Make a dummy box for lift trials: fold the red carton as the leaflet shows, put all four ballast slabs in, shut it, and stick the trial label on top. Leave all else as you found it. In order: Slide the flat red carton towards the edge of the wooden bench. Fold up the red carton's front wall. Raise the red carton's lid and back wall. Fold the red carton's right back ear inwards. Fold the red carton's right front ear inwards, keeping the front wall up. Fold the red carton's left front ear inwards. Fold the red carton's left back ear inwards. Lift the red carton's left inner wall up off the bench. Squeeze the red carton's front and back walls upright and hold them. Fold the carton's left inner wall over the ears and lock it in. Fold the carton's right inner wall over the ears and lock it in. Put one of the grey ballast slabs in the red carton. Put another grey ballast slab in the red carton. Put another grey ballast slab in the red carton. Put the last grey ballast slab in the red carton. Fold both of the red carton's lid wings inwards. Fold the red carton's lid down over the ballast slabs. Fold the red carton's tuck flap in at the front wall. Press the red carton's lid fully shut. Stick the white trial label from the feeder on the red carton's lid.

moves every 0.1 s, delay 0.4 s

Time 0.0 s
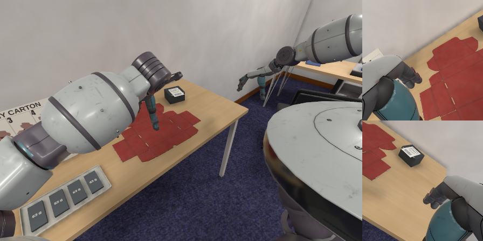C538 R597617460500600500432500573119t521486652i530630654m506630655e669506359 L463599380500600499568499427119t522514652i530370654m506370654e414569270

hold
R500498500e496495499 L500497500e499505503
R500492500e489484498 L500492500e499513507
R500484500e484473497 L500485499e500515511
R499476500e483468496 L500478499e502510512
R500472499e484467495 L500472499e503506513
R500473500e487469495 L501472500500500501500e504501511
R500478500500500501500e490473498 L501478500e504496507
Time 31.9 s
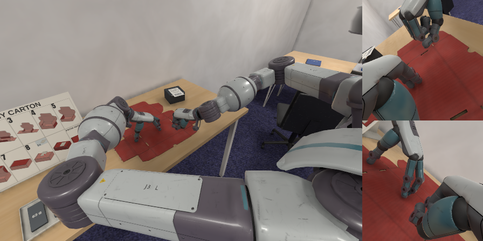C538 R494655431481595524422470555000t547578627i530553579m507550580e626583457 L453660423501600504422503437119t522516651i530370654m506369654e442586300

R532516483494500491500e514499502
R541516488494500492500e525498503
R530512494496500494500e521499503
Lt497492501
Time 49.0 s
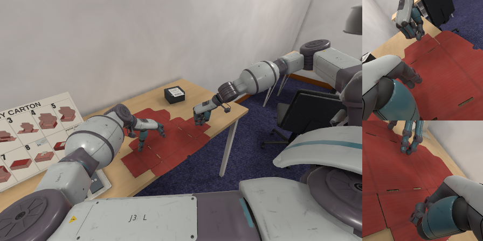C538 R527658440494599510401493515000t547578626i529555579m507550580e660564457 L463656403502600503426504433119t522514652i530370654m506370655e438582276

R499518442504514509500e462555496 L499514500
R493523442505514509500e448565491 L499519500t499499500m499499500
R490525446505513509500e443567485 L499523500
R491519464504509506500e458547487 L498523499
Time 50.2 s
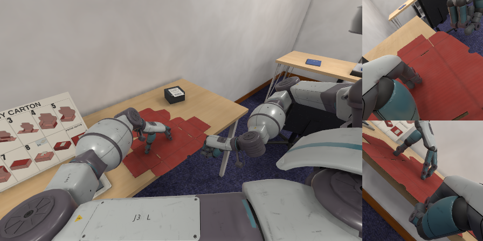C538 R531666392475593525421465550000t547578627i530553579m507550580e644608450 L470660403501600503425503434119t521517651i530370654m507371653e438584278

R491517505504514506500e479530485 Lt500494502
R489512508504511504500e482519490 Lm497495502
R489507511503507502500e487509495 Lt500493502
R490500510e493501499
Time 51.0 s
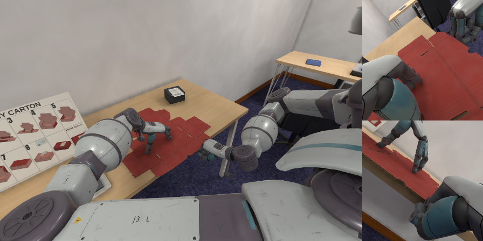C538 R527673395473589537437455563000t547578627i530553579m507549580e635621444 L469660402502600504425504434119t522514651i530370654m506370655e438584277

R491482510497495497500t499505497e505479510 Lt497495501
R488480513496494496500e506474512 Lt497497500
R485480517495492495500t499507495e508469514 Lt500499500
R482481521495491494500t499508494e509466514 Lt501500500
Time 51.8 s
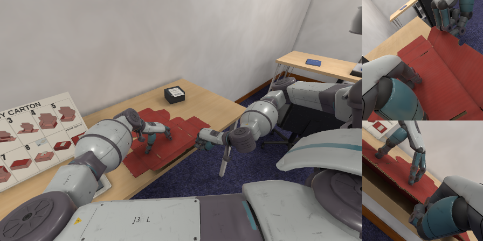C538 R523661399476592530428462558000t547576629i529552579m507550580e637608450 L470660402502600504426504433119t521515650i530370654m505370655e438584277

R477506525499500501500t498510492e499496502 Lt502498501
R479509524t498511492 Lt497497501
R481511522t498510492 Lt498497501m499492501
R485512517i500499501 Lt497497501
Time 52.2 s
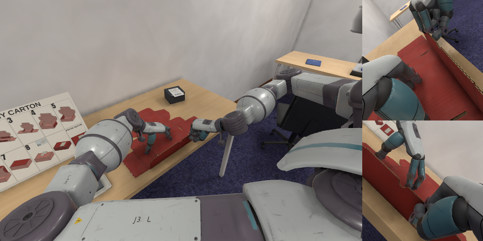C538 R516654408480595524419470550000t547577628i529552579m507550581e640597454 L470660402502600504426504433119t521516649i530370654m505371654e438584277

R490511510 Lt499496501
R495509506t497508494 Lt497496501m499492500
R496510505 Lt498496501
R496510505i500499501
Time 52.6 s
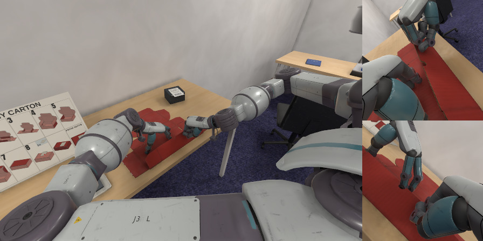C538 R510656416479595524419469551000t547580626i530553579m507550580e638596455 L469660402502600504426504433119t521516650i530370654m506370654e438584277

Rt498507496 Lt500496502
Rt498506497i500500501 Lt497495502
Lt499495502
Rt498505498 Lt502495502
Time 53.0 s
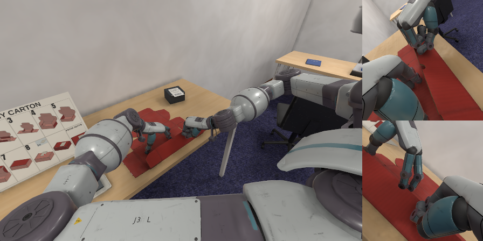C538 R508658417477594524420468550000t547581624i530553579m507550580e639597454 L469660402502600504426504433119t521515650i530370654m505370655e438584277

Ri500499500 Lt501495501
Rt497505499i500499500 Lt499494501
Ri500500501 Lt496493501
Rt497504500i500500501 Lt497492502m499496501
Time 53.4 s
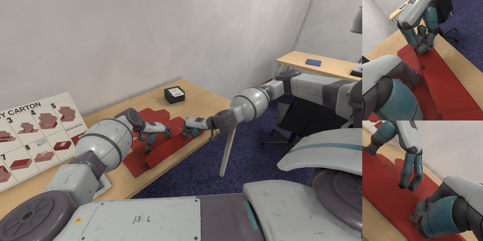C538 R508658417477594524420468550000t547581623i530555579m507550580e639598454 L469660402501600504426503433119t520515651i530370654m506369654e438584277

Ri499500500 Lt498492502m500498501
Rt498503500i499500500
Rt498503501 Lm500499501
Lm500500501
Rt498503502 Lt499490502m500501501
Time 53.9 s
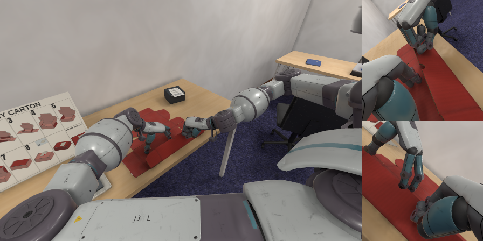C538 R508658417477594524420467550000t546581624i530555579m507550580e639598454 L469660402501600503426503433119t520515651i530370654m505366654e438584278

Rt498502502 Lm500502501
Lt499489503
Rt498501502 Lt499488503m500504502
hold
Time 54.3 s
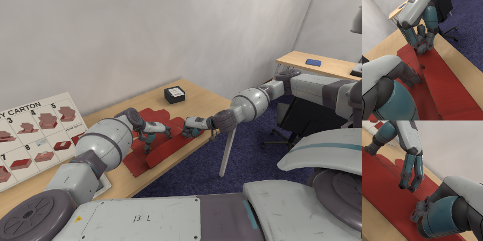C538 R508658417476594524420467550000t546581624i529556579m507550580e639598454 L469660402501600503426503433119t520516651i530370654m505366654e438584278

Rt498501503 Lm501505503
Lt499488502m501506503
Rt498500503 Lt499490502
Lm501507503
Rt498500503 Lt499492501m500508503
Rt498499503 Lm500509503
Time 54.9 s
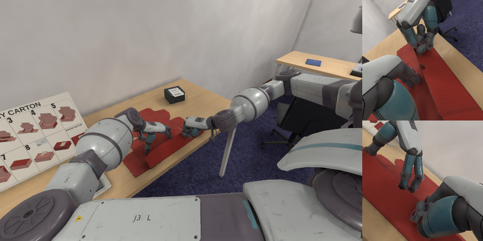C538 R508658417476594524420467550000t546581625i529556579m507550580e639598454 L469660402501600503426503433119t520516651i530370654m505366654e438584278

R498507503 Lm500510503
R502502500
R505497496t498499504i499500500e499494502 Lm501512502
R507494493t498499503e500492503
R509493491499500497500 Lt497491502m500513503
R511494488498500496500i500499500 Lm500513503
R518497486496500494500 Lm500514503
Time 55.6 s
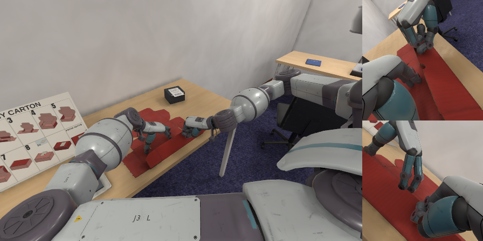C538 R508658417477594524420467550000t546581625i529556579m507550580e639598454 L469660402501600503426503433119t521516650i530370654m506365654e438584278

R530502485495500491500t499501499e512492503
R538500491494499490500e523485504 Lm500514503
R537489502494497490500t501500498e531474505
R529476516494495490500t502500498e537465505 Lm500515503
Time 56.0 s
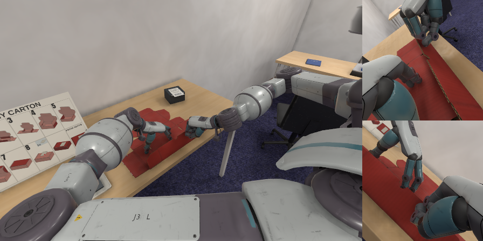C538 R513654412479595522419470551000t545579629i528556579m507550580e640595455 L469660403501600503425503433119t521517650i530370654m506367654e438584278

R518465527495493492500t502500498i501499500e537458504
R508467527496493494500e530464502
R502481517t500501499e517479501 Lt498490502m500516504
hold
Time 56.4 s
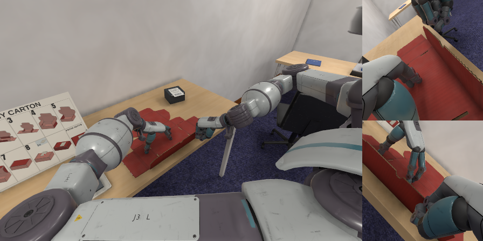C538 R528652407490598515416483551000t546578629i528556579m507550580e648590456 L470660403501600503425503433119t521518650i530370654m506367654e438584278

Ri500499500 Lm500517503
Lt498491501
R497502502t499501499 Lm500518503
Rt499502499i501498500
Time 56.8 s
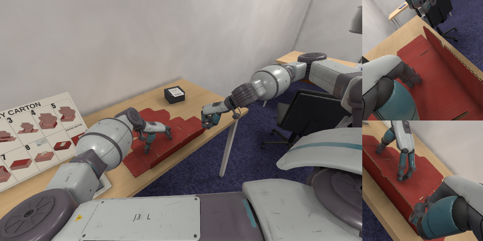C538 R534640415497599511411492544000t548578627i529555579m507550580e660577457 L470660403501600503425503433119t521517650i530370654m506367654e438584278

Lt497491501m500519503
hold
Ri500499501 Lm500520503
hold
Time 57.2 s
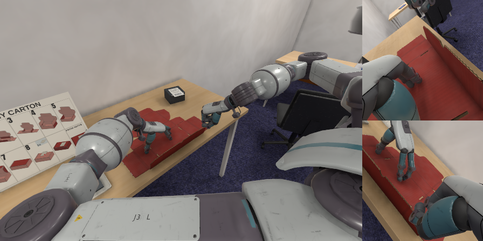C538 R534640416497599510411493544000t548578627i529554579m507550580e660576457 L470660403501600503425503434119t521517650i530370654m506367654e438584278

hold
Lm500521503
hold
hold
Lm500522503
hold
hold
hold
Lm501522502
Lm501523502
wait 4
Lm501523503
hold
Lm501524503
R494506499501500501500
R485520490503502504500 Lm500524502
R476533480504505508500
R470539476505506510500e460544495
R469534481506506510500e460540493
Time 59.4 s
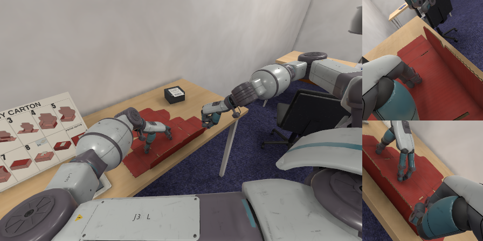C538 R534640416497599510411493544000t547578627i530553579m507550580e660576457 L470660403501600504425503434119t521518649i530370654m506369654e438584278

R469521495505504508500 Lm501524503
R472509508503502506500
R475503518503500504500 Lm501524503
R478505520502499503500e495500500
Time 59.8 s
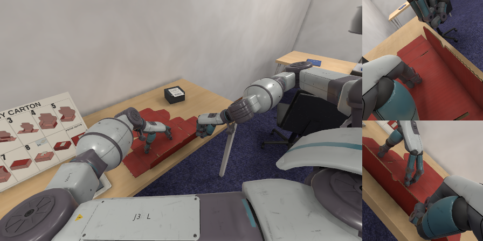C538 R526650409489598515414482549000t547578627i530553579m507550580e649588456 L470660403501600503425503434119t521518649i530370654m506369654e438584278

R479507520501500502500t499503498e495500500
R481508519501500502500t498504497e496502499 Lm500522502
R482510518e497502499 Lt498491502m500521502
R486512516t498505497e497502499
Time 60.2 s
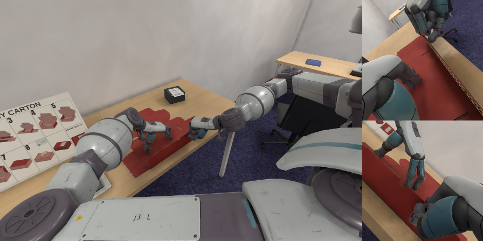C538 R515654410481596522418472550000t547577628i530553579m507550580e641596455 L470660403502600504425504434119t521517649i530370654m506371654e438584278

R490512510t498505497e498503499 Lm501520502
R495513506e499505499 Lm501519503
R495514505t498505498e498505499 Lm502518503
R495514506t498505498 Lm502517503
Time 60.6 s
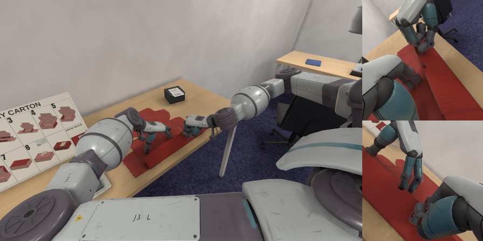C538 R508657418478595523419469549000t547578627i530553579m507550580e639596455 L470660403502600504425504434119t520517649i530370654m505372655e438584278

R495512506 Lt499491502
Rt498504501 Lm502516503
Lm502516502
Rt498504502 Lt500491502m503515502
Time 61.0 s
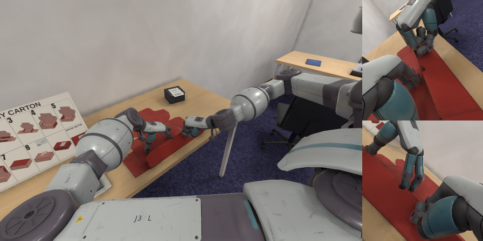C538 R507659418476594523419467548000t547580624i530553579m507550580e639597454 L470660403502600504426504433119t520517650i530370654m505373655e438584278

R495510505499502497500t498504502
Rt498503503i500499500 Lm503514502
Lm502513502
Ri500499500 Lm502513502
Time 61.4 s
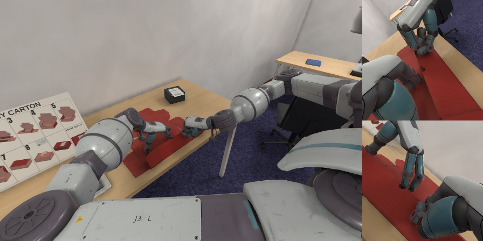C538 R507659418475594523419467548000t547580623i530553579m507550580e640597454 L470660403501600504426504433119t520517650i530370654m505372655e438584278

R496509505
R497506503t498502503 Lm502512502
R500501500i500499500
R503496497i499500500 Lm502511502
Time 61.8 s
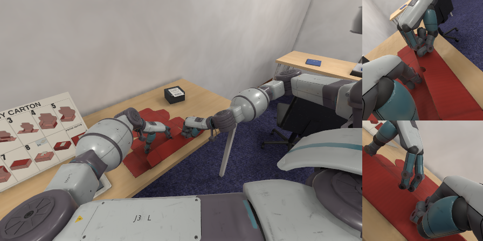C538 R507659418475594523419467549000t547581624i530554579m507550580e640598454 L470660403501600504426504433119t520517650i530370654m506372655e438584278

R506493494t498501502
R508491491499500497500e499491502
R510492488498500496500t498502500e498490503
R518496486497500493500t498502499e502491503 Lm501510503
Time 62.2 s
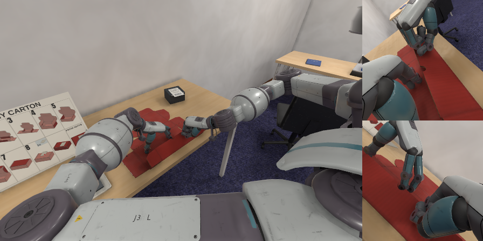C538 R507658418476594523419467549000t547581626i530554579m507550580e640597454 L470660403501600504426504433119t521516650i530370654m506372655e438584278

R530502485495500491500e512493502
R538499490494499490500e523485503
R538490500494497489500t500500498 Lm500510502
R531477514494495490500t501500498
